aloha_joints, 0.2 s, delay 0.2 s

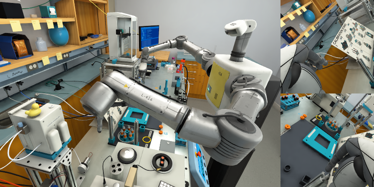R joints 76 90 -87 92 140 -62 -78, 560 -469 209, -1 0 -100, 18 98 0, 23, tips 14 23 134, 16 78 135, 7 47 80, -11 43 71. L joints 69 73 -50 83 121 -59 -38, 725 334 352, 13 -23 -96, -50 83 -26, 104, tips 9 10 133, 25 -112 135, 6 -113 135, -11 -113 131. Torso joints 855. Base. Camera 528 829 731, 4 -89 -46, -100 -6 3
[1.197, 1.266, -0.877, 1.456, 2.120, -1.037, -0.670, 1.00, 0.009, 0.010, 0.133, 0.025, -0.112, 0.135, 0.006, -0.113, 0.135, -0.011, -0.113, 0.131, 1.329, 1.568, -1.514, 1.605, 2.443, -1.088, -1.360, 0.22, 0.014, 0.023, 0.134, 0.016, 0.078, 0.135, 0.007, 0.047, 0.080, -0.011, 0.043, 0.071, 0.855, 0.000, 0.000, 0.000]

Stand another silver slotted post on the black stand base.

[1.197, 1.267, -0.877, 1.458, 2.120, -1.036, -0.670, 1.00, 0.009, 0.010, 0.133, 0.025, -0.112, 0.135, 0.006, -0.113, 0.135, -0.011, -0.113, 0.131, 1.302, 1.555, -1.513, 1.603, 2.440, -1.063, -1.375, 0.22, 0.014, 0.024, 0.134, 0.016, 0.077, 0.135, 0.007, 0.047, 0.080, -0.011, 0.043, 0.071, 0.855, 0.000, 0.000, 0.000]
